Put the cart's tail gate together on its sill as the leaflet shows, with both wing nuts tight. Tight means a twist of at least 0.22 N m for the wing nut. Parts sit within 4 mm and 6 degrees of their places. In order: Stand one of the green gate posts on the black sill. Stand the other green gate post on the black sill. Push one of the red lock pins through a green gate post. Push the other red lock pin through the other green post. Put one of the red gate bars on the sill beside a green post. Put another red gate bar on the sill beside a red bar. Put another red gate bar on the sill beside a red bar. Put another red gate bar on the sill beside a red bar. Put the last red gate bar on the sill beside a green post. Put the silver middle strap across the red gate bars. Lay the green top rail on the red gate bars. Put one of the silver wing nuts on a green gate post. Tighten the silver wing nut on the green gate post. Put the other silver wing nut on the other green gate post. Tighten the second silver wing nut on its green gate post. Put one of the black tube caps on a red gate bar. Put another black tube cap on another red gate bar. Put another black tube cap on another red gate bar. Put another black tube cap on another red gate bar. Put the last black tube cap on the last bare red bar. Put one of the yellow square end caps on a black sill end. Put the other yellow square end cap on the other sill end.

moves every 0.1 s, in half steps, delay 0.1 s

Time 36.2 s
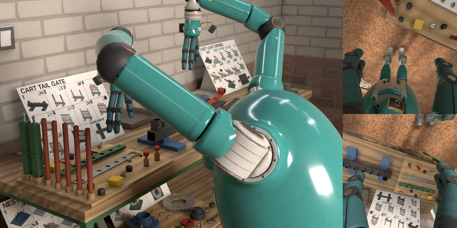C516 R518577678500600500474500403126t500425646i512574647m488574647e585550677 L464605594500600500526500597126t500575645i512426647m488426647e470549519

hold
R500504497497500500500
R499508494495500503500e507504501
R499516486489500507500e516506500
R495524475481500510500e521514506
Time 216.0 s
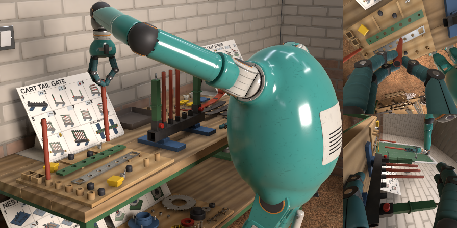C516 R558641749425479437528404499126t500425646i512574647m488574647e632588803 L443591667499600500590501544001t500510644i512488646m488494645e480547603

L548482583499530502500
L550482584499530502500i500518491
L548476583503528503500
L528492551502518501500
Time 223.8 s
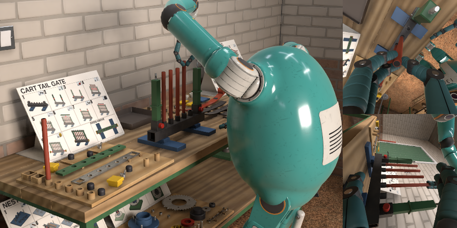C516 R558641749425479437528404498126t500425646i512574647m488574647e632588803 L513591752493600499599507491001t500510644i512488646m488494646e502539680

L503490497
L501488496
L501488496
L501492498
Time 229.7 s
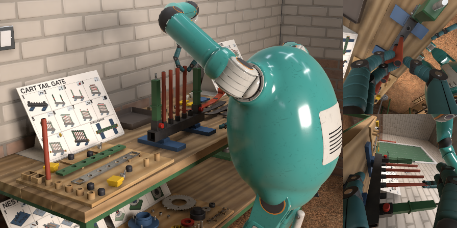C516 R558641749425479437528404498126t500425646i512574647m488574647e632588803 L514596752493600499599507491014t500516645i512482646m488488646e500541680

hold
Li500502500
hold
hold
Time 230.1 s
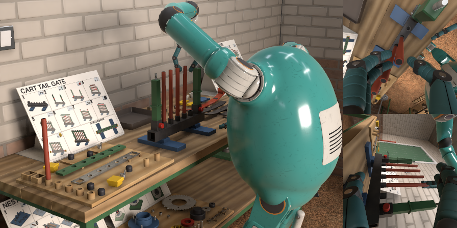C516 R558641749425479437528404498126t500425646i512574647m488574647e632588803 L514596752493600499599507491027t500522646i512478646m488479647e500541680

hold
L501496498
L501492498
L501482498
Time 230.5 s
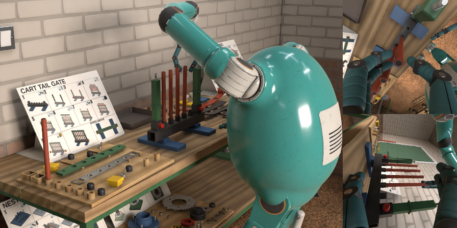C516 R558641749425479437528404498126t500425646i512574647m488574647e632588803 L514596751493600499599507491026t500522646i512479646m488479647e500541679

L501472498
L497464495
L489464488501498498500t500501500i500499500
L476470473501492498500
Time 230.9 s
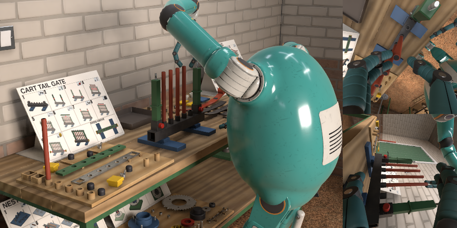C516 R558641749425479437528404498126t500425646i512574647m488574647e632588803 L514591751493600499599506491026t500522646i512479646m488479647e501539679

L463478454501488498500m500499500
L448490437500486497500t500501500
L437500428500484497500i500499500
L433506424500482497500m500499500e454496421
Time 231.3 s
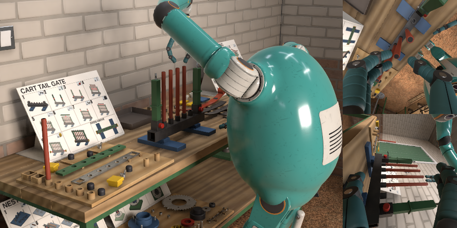C516 R558641749425479437528404498126t500425646i512574647m488574647e632588803 L506586742495600500600505499028t500523646i512478646m488478647e495536669

L431504423500480497500t500501500i500499500m500499500
L433502424500482497500m500499500
L434504426500482497500t500501500i500499500m500499500
L435504424500482497500m500499500
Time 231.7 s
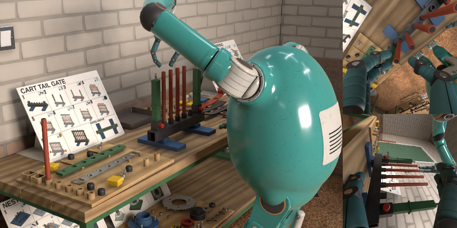C516 R558641749425479437528404498126t500425646i512574647m488574647e632588803 L491586725497600500599503512030t500524646i512477646m488477647e485536651

L435502424500482497500e481506422
L434502423500482497500
L437500423501482498500
L435504421501480498500
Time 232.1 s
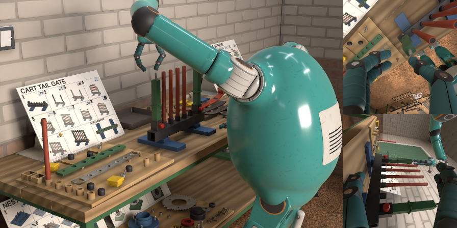C516 R558641749425479437528404498126t500425646i512574647m488574647e632588803 L477587708499600500597501526031t500525646i512476646m488476647e480538634

L433506424498482499500
L431510426498482499500e498512439
L434514429500482500500
L436516427500482500500
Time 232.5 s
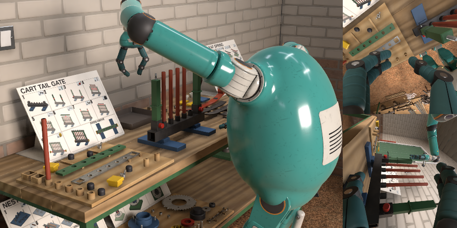C516 R558641749425479438528404498126t500425646i512574647m488574647e632588803 L462588691500600501592499539031t500525646i512476646m488476647e478542619

L434514429500484500500
L433520427499482502500
L431520426499482502500e506514461
L434518426500484500500
